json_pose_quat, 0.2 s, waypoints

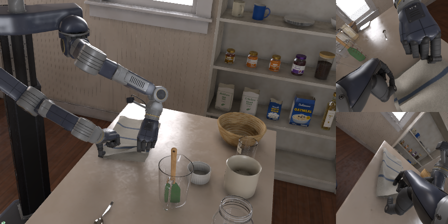R 436 226 33, -6 20 -98, -58 79 20, 22, tips 16 21 106, 17 73 108, 6 43 74, -10 41 66, -21 39 59. L 495 342 40, -13 -6 -99, -80 60 7, 0, tips 18 -39 105, 19 -49 108, 7 -45 62, -10 -44 56, -22 -42 51. Camera 1602 -218 904, -75 46 -48, 48 87 7
{"right": {"position": [0.436, 0.226, 0.033], "rotation": [0.002, -0.304, 0.947, 0.106], "gripper": 0.022, "thumb": [0.016, 0.021, 0.106], "index": [0.017, 0.073, 0.108], "middle": [0.006, 0.043, 0.074], "ring": [-0.010, 0.041, 0.066], "little": [-0.021, 0.039, 0.059]}, "left": {"position": [0.495, 0.342, 0.040], "rotation": [0.070, 0.447, -0.892, -0.004], "gripper": 0.000, "thumb": [0.018, -0.039, 0.105], "index": [0.019, -0.049, 0.108], "middle": [0.007, -0.045, 0.062], "ring": [-0.010, -0.044, 0.056], "little": [-0.022, -0.042, 0.051]}}

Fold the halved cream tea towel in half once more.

{"right": {"position": [0.437, 0.227, 0.021], "rotation": [0.001, -0.304, 0.947, 0.107], "thumb": [0.016, 0.022, 0.106], "middle": [0.007, 0.043, 0.073], "ring": [-0.010, 0.040, 0.066], "little": [-0.021, 0.039, 0.060]}, "left": {"position": [0.495, 0.339, 0.043], "thumb": [0.019, -0.048, 0.101], "index": [0.023, -0.038, 0.100], "middle": [0.007, -0.045, 0.063], "ring": [-0.011, -0.044, 0.056], "little": [-0.021, -0.042, 0.051]}}
